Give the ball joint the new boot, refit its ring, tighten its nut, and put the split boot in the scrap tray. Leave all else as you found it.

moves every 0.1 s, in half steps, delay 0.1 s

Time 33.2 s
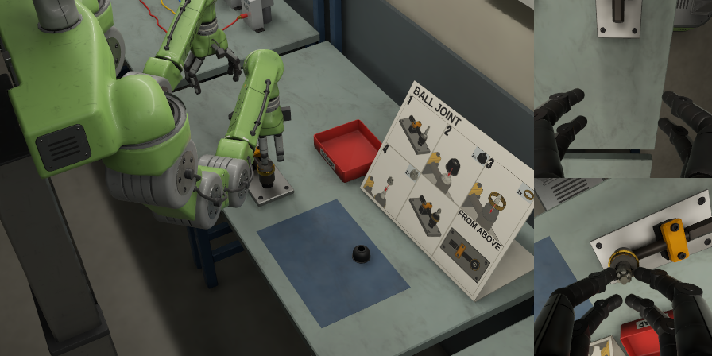C542 R478787586500600500493500600019t519485647i518521647m482509647r482493647e456741514 L443770645500600500409500458089t518553646i518447646m482447646r482553646e411733580

Rt500505498i500494498m500495497r500505497
Rt500512495i500485494m500487492r500514492
Rt500518492i500477490m500479487r500522487
Rt500517492i500479491m500478488r500522487
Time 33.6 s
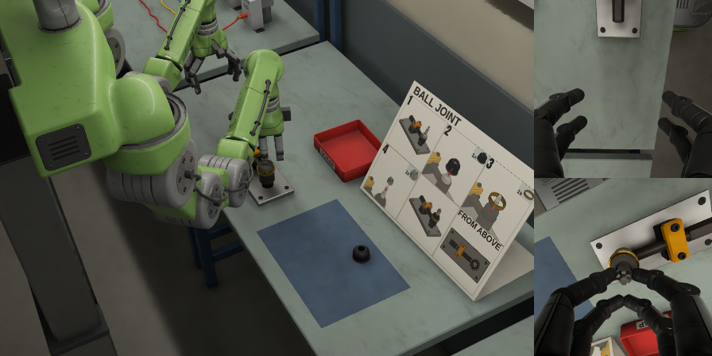C542 R478787586500600500493500600012t519487646i518516645m482506645r482495646e455741514 L443770645500600500409500458089t518553646i518447646m482447646r482553646e411733580

hold
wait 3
R500498500500492500500
R498498501500484500500
R497496502502472499500
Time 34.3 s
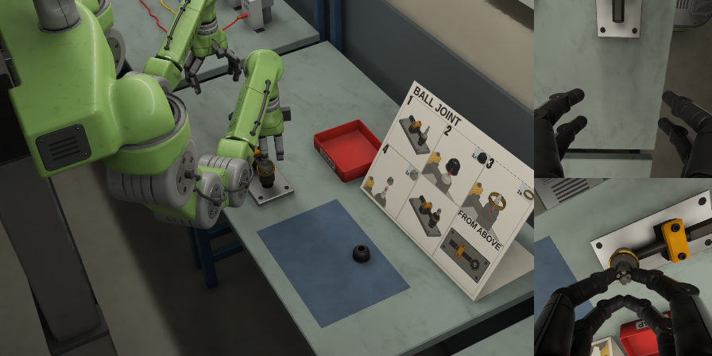C542 R479788586500600500491500600011t519488646i518515645m482506645r482496645e456741514 L443770645500600500409500458089t518553646i518447646m482447646r482553646e411733580

R498496504502464499500
R498496504500460500500
R498496504500460500500
R495496503500460500500
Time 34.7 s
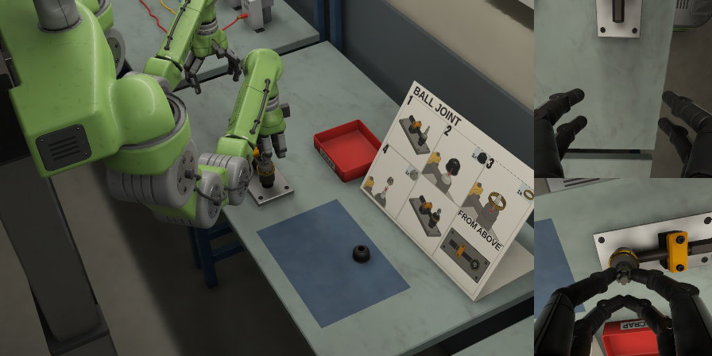C542 R478787588500600500464500593011t519488646i518515645m482506645r482496645e455740515 L443770645500600500409500458089t518553646i518447646m482447646r482553646e411733580

R494496502500460500500
R494496502501460502500
R494498502501460502500
R494498502500460500500
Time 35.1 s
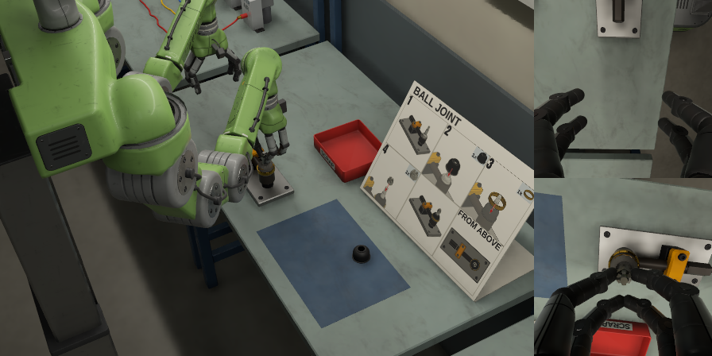C542 R478787589500600500439500579011t519488646i518515645m482506645r482496645e455739516 L443770645500600500409500458089t518553646i518447646m482447646r482553646e411733580

R494496502500460500500
R494496502500460500500
R494498502500460500500
R493498500500460500500
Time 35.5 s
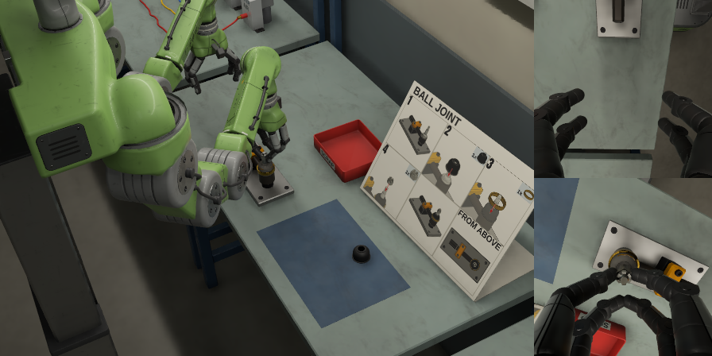C542 R477787590500600500420500561011t519488646i518515645m482506645r482496645e455738516 L443770645500600500409500458089t518553646i518447646m482447646r482553646e411733580

R493498500500460500500
R492498498500460500500
R492496498500460500500
R492498498500462500500
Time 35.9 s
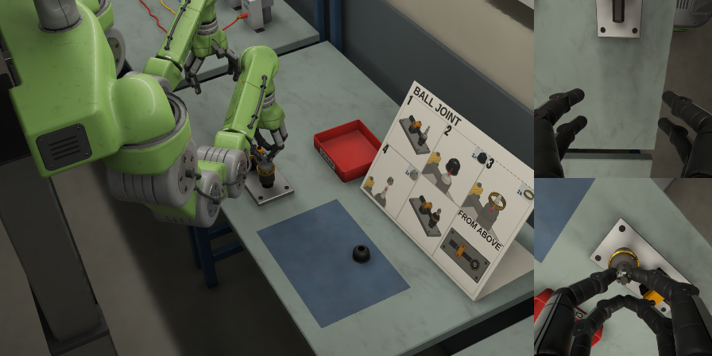C542 R476787591500600500406500535011t519488646i518515645m482506645r482496645e454738517 L443770645500600500409500458089t518553646i518447646m482447646r482553646e411733580

R492498498501462502500
R491496497501460502500
R491498497500460500500
R490498495500460500500
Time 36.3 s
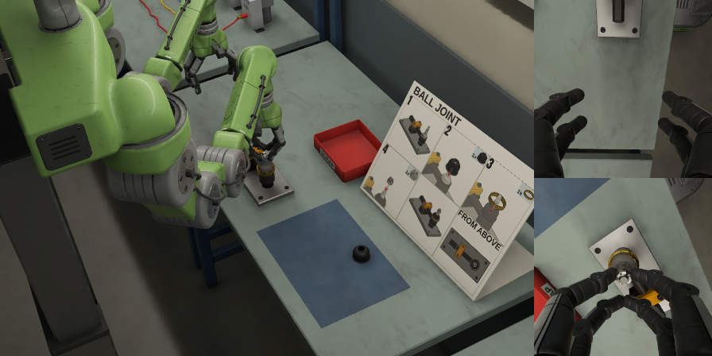C542 R474787591500600500400500506011t519488646i518515645m482506645r482496645e454737517 L443770645500600500409500458089t518553646i518447646m482447646r482553646e411733580

R490498495500460500500
R491498494500460500500
R491498494500460500500
R490498492500460500500
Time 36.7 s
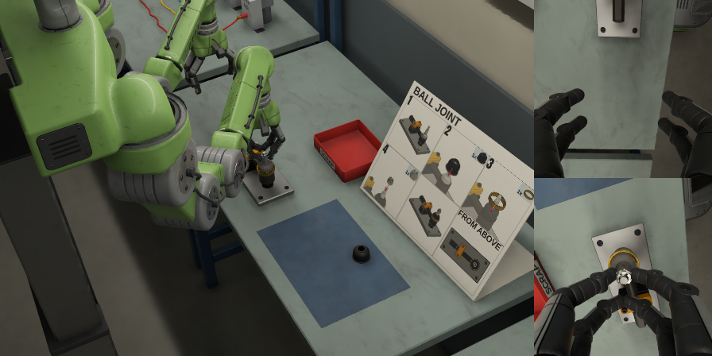C542 R473787591500600500403500477011t519488646i518515645m482506645r482496645e453737516 L443770645500600500409500458089t518553646i518447646m482447646r482553646e411733580

R490498492500462500500
R492498491500462500500
R492498491498460501500
R492498491498460501500
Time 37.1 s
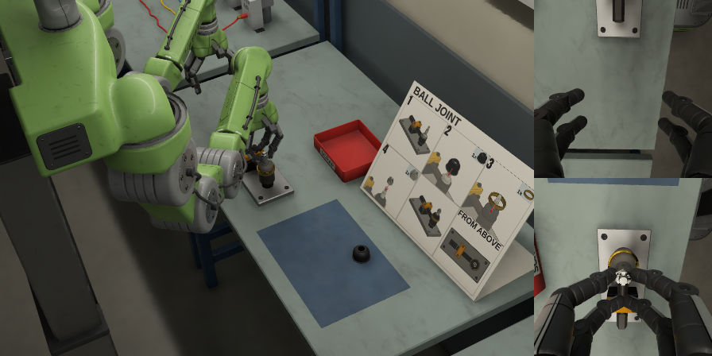C542 R472787590500600501414500450011t519488646i518515645m482506645r482496645e452737515 L443770645500600500409500458089t518553646i518447646m482447646r482553646e411733579

R492498491500460500500
R494498490500460500500
R494498490500462500500
R494498490500462500500
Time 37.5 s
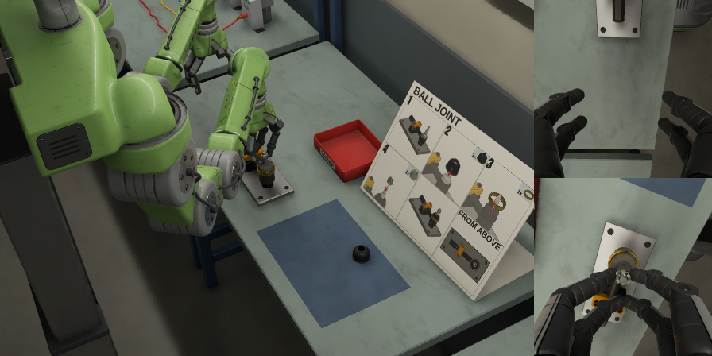C542 R471787590500600500432500426011t519488646i518515645m482506645r482496645e452737515 L443770645500600500409500458089t518553646i518447646m482447646r482553646e411733579

R495498489500460500500
R495498489500460500500
R495500489500462500500
R497498488500462500500
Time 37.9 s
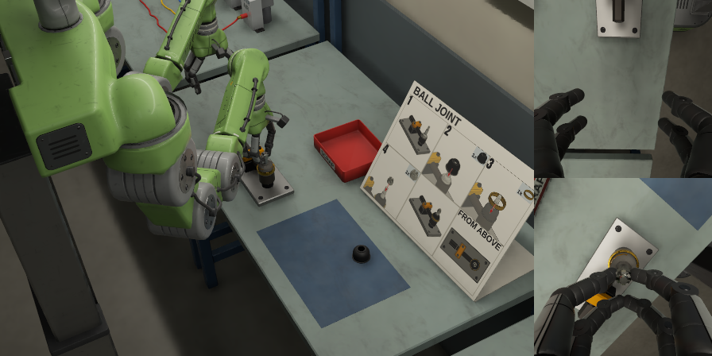C542 R470787588500600501460501408011t519488646i518515645m482506645r482496645e451737513 L443770645500600500409500458089t518553646i518447646m482447646r482553646e411733579

R497498488498460501500
R497498488497460499500
R499498487499460498500
R499498487500462500500
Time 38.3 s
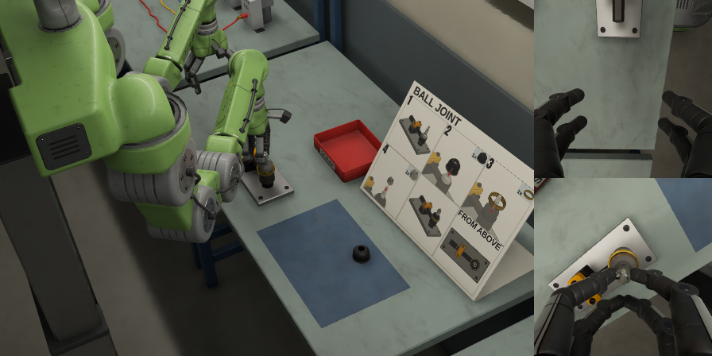C542 R469787587500600500488500401011t519487646i518515645m482506645r482496645e451737512 L443770645500600500409500458089t518553646i518447646m482447646r482553646e411733580

R500498488500462500500
R500498488500460500500t499517492i501481492
R501498487500460500500
R501498487500462500500
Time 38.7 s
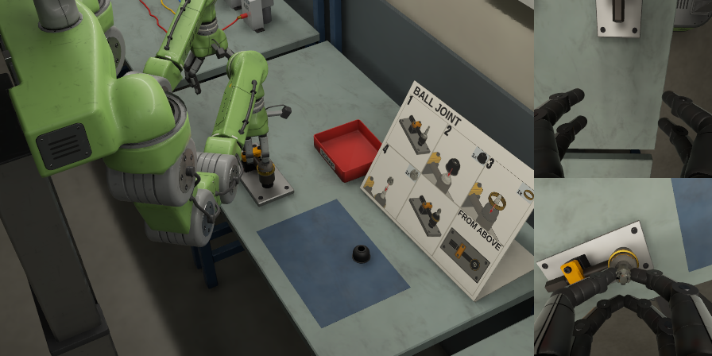C542 R469787586500600500514500401011t519487646i518515645m482506645r482496645e451736511 L443770645500600500409500458089t518553646i518447646m482447646r482553646e411733579

R501498487500462500500
R501498487499460498500
R502500489499460498500
R504500488500462500500
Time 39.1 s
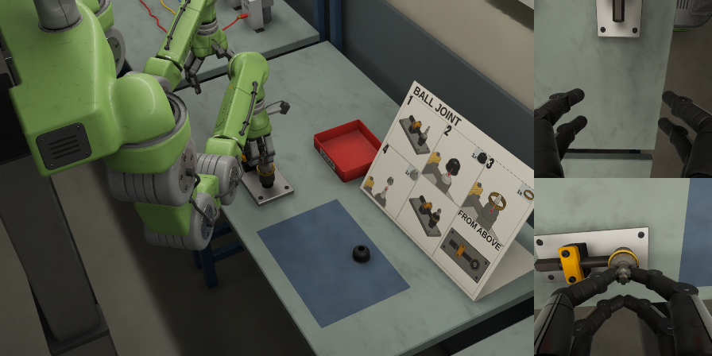C542 R469787585500600500542500409011t519487646i518515645m482506645r482496645e451736510 L443770645500600499409500458089t518553646i518447646m482447646r482553646e411733580

R504500488500462500500
R504500488500460500500
R505498490500460500500
R505498490500462500500
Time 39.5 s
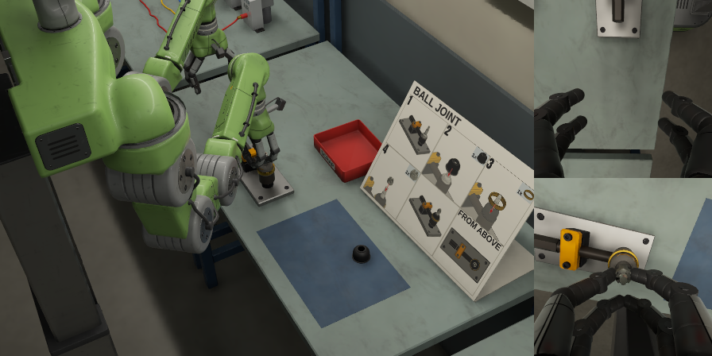C542 R470787583500600500569500428011t519487646i518515645m482506645r482496645e451735509 L443770645500600500409500458089t518553646i518447646m482447646r482553646e411733580

R505498490500462500500
R506500491499460498500
R506500491499460498500
R506498491500460500500
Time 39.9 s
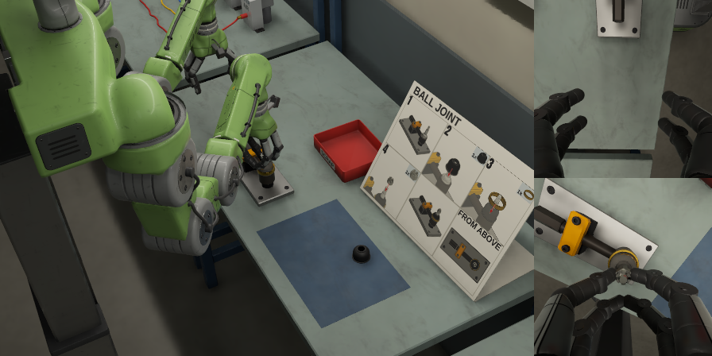C542 R471787582500600500585500448011t519487646i518515645m482506645r482496645e451734508 L443770645500600500409500458089t518553646i518447646m482447646r482553646e411733580

R507500493500462500500
R507500493500462500500
R507498493500460500500
R508498495500460500500
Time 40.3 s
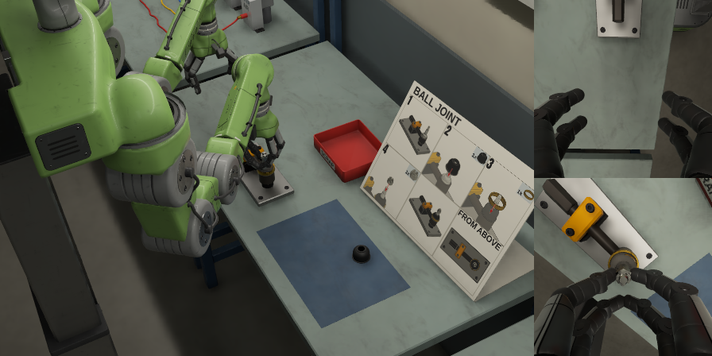C542 R472787582500600500597500474011t519487646i518515645m482506645r482496645e452733508 L443770645500600500409500458089t518553646i518447646m482447646r482553646e411733580

R507498496500462500500
R507500496502468499500
R504500495502478499500
R502498496499488498500
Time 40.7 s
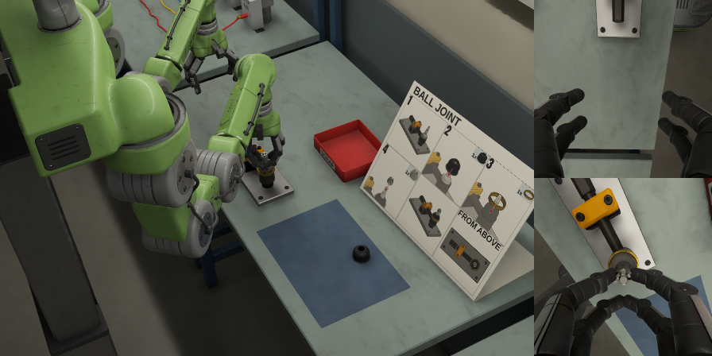C542 R474787582500600500600500504011t519487646i518515645m482506645r482496645e452732508 L443770645500600500409500458089t518553646i518447646m482447646r482553646e411733580

hold
hold
hold
R500496496
hold
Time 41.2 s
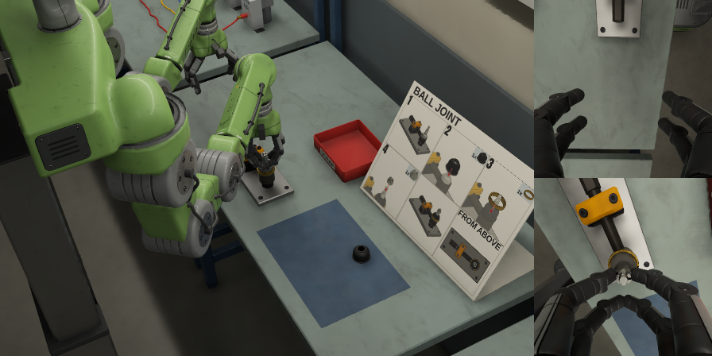C542 R474787582500600499600500507011t519488646i518515645m482506645r482496645e452732508 L443770645500600500409500458089t518553646i518447646m482447646r482553646e411733580

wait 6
Rt500509496i500490496m500489495r500511494
Rt500501500i500499500m500499500r500501500
Rt500499500i500501500m500501500r500499500
Rt500499500i500501500m500501500r500499500
R501498497t500498499i500502499m500502499r500498499
Rt500498500i500503500m500502500
Rt500491499i500509500m500512500r500487500
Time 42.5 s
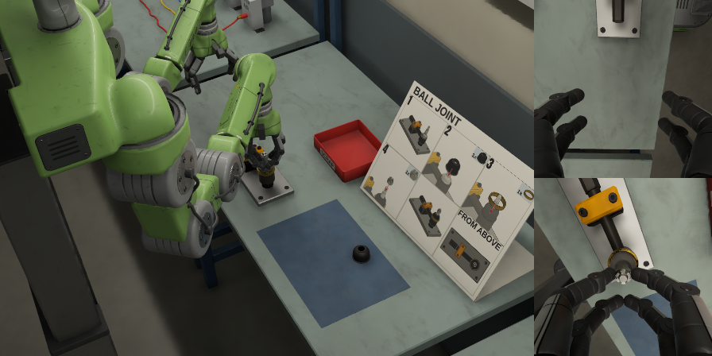C542 R474787581500600499600500507017t519484647i518517645m482508645r482493646e452731508 L443770645500600500409500458089t518553646i518447646m482447646r482553646e411733580

Rt500492500i500508501m500513501r500486501
Rt500495500i500505501r500488501
Ri500500501m500506501
R498498497500506500500t500501500i500498500r500497500
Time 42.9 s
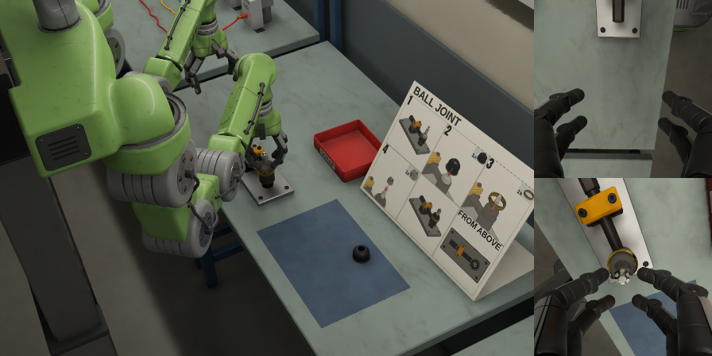C542 R474787582500600499600500507032t519477646i518525646m482520646r482481646e452731508 L443770645500600500409500458089t518553646i518447646m482447646r482553646e411733580

R495498496500518500500i500498500
R492498495502534499500r500499500
R491500497502548499500
R489500498501564502500
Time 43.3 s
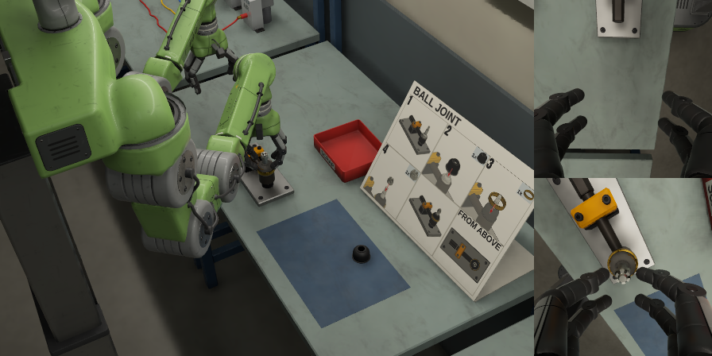C542 R473787581500600499600500494030t519477646i518523646m482522647r482478646e452732508 L443770645500600500409500458089t518553646i518447646m482447646r482553646e411733580

R488498500501578502500
R488498503500586500500
R489500505500588500500
R490498506500590500500
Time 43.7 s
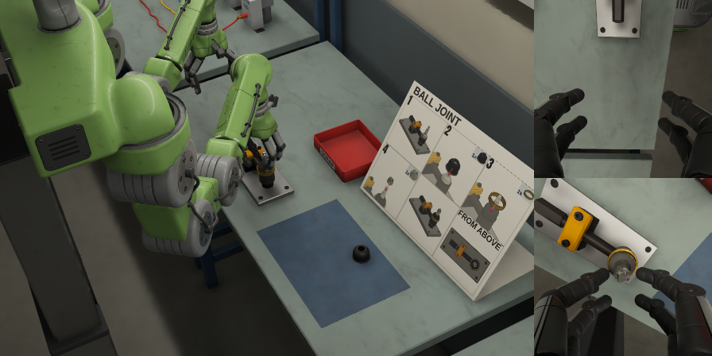C542 R471787582500600500578500437029t519477646i518523646m482522647r482478646e451735509 L443770645500600500409500458089t518553646i518447646m482447646r482553646e411733580

R491498508500590500500
R492498510500590500500
R495498510500588500500
R498498511500590500500
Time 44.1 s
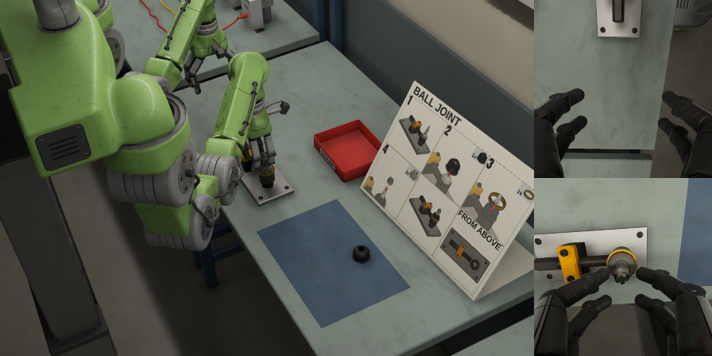C542 R469787585499600500531500405029t519477646i518523646m482522647r482478646e451736510 L443770645500600500409500458089t518553646i518447646m482447646r482553646e411733580

R499500510500590500500
R502498511500590500500
R504498509502590499500
R505498508502590499500
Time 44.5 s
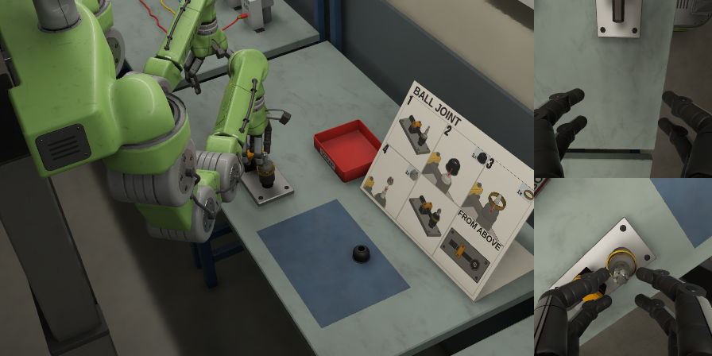C542 R469787588499600500467499406029t519477646i518523646m482522647r482478646e451737513 L443770645500600500409500458089t518553646i518447646m482447646r482553646e411733580

R507500507500588500500
R510498505500588500500
R512498504500590500500
R514498503500590500500
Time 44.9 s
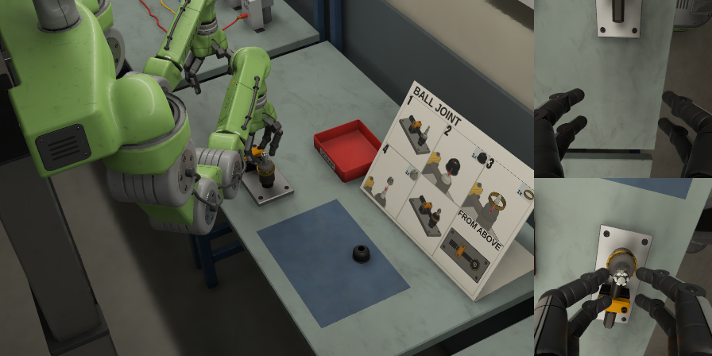C542 R472787590500600500412500452029t519477646i518523646m482522647r482478646e453737516 L443770645500600500409500458089t518553646i518447646m482447646r482553646e411733580

R513498501500590500500
R512500497500590500500
R511498495502590499500
R512498492502590499500
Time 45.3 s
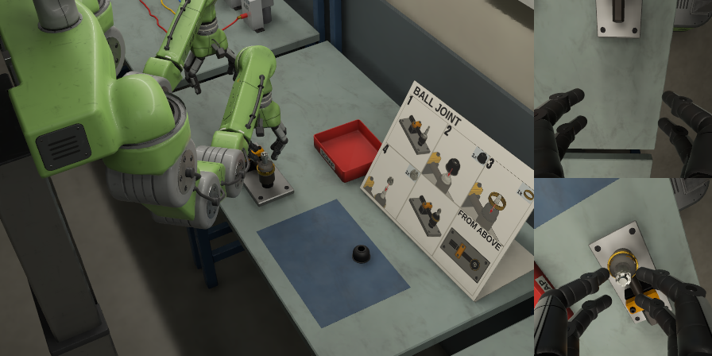C542 R475787591500600500401500515029t519477646i518523646m482522647r482478646e454738517 L443770645500600500409500458089t518553646i518447646m482447646r482553646e411733580

R511498491500590500500
R511498488500590500500
R509498487500590500500
R507500486500590500500
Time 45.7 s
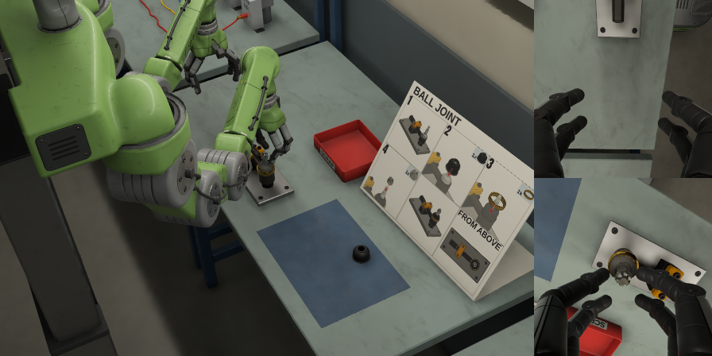C542 R477787589500600500431500572029t519477646i518523646m482522647r482478646e455740516 L443770645500600500409500458089t518553646i518447646m482447646r482553646e411733580

R506498487500588500500
R504500483500588500500
R501498483500590500500
R499500484500584500500
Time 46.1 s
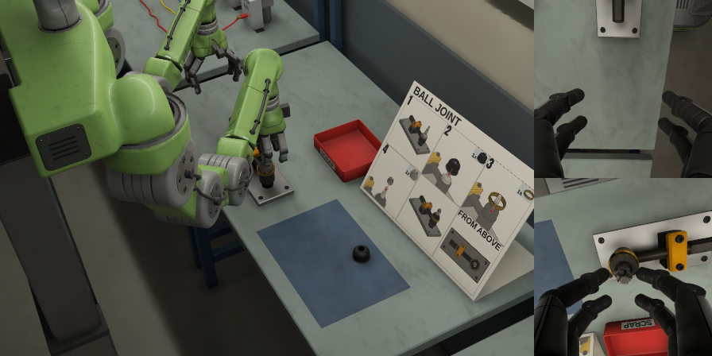C542 R478787587500600500481500598029t519477646i518523646m482522647r482478646e455741514 L443770645500600500409500458089t518553646i518447646m482447646r482553646e411733580

R497498488500572500500
R495498489500556500500
R496498491500542500500
R497500492500526500500
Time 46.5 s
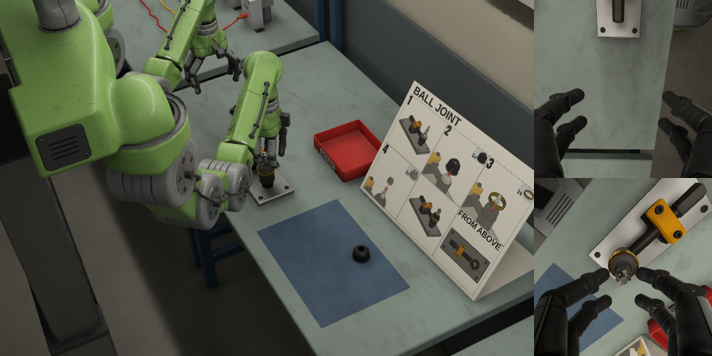C542 R478787584500600500533500594029t519477646i518523646m482522647r482478646e455743513 L443770645500600500409500458089t518553646i518447646m482447646r482553646e411733580

hold
hold
hold
R499498498m500499500
R500498500t500504499i500494499m500493498r500506499
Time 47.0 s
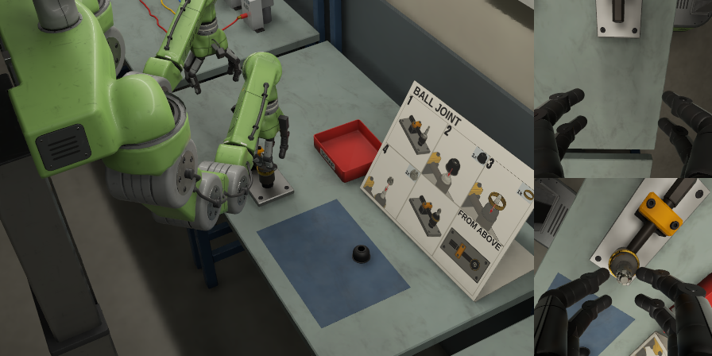C542 R478787584500600500544500590029t519477646i518523646m482522647r482478646e455744512 L443770645500600500409500458089t518553646i518447646m482447646r482553646e411733580

Rt500502500i500498500m500498500r500501500
Rt500504500i500496500m500496500r500504500
Rt500503501i500497501m500497501r500503501
Rt500504500i500496500m500496500
